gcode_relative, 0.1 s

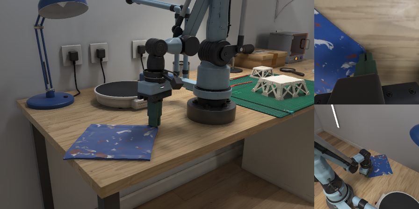R 209 -30 773, 3 0 -100, -98 -22 -2, 3. Camera 674 582 1084, -58 -75 -32, -79 61 0

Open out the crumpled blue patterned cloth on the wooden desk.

G91 G1 X-15.5 Y-0.3 Z0.0 A0.1 B2.2 C0.0 S0.6
